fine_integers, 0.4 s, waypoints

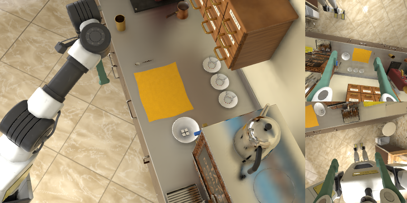R 353 34 710, 0 0 -100, 0 -100 0, 124. L 475 552 678, 0 0 -100, 0 100 0, 124. Camera 473 -31 1591, 13 39 -91, 95 -31 0
35342,3446,70953,-31404,28,12,12400,47518,55159,67805,20,31402,14,12400

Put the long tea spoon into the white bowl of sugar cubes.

35342,3446,70953,-31404,28,12,12400,46912,57106,66690,158,31945,364,8400
